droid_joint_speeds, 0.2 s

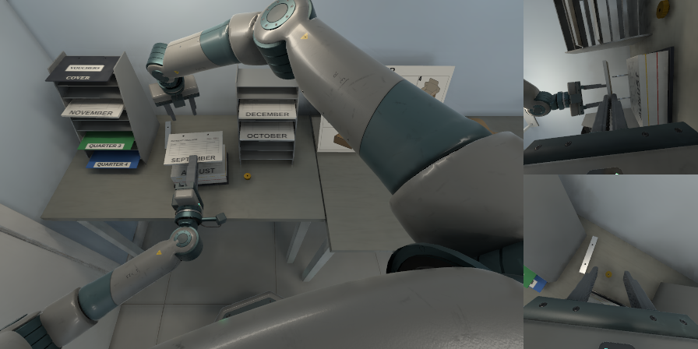R joints 91 -2 -120 54 -91 53 -121, 817 34 142, 37 2 -93, 6 -100 1, 61. L joints 25 28 -74 109 -59 -60 1, 612 36 128, 97 -23 0, 0 0 -100, 6. Torso joints 742. Base. Camera 124 -21 715, 53 -18 -83, -31 -95 0

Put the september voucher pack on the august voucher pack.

[0.00, 0.00, 0.00, 0.00, 0.00, 0.00, 0.00, 0.52, -0.03, -0.01, 0.00, -0.07, -0.06, 0.03, 0.07, 1.00, 0.000, 0.000, 0.000, 0.00]
